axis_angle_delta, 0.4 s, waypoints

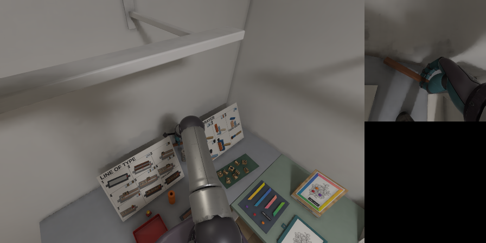R 704 -189 54, -16 -2 -99, 96 -22 -16, 9, tips 15 35 125, 24 58 125, 6 59 125, -10 42 56, -21 41 51. Base. Camera 19 116 979, 65 -32 -69, -44 -90 0

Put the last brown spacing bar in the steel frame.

position: -5.5 1.5 15.5; rotation: -0.30 0.11 -0.95 25.3; gripper: 0.0; thumb: 0.1 1.5 -0.5; index: -0.1 -0.7 -0.3; middle: -0.1 -0.8 -0.3; ring: 0.0 0.0 0.0; little: 0.0 0.0 0.0
base: 0.0 0.0 0.0
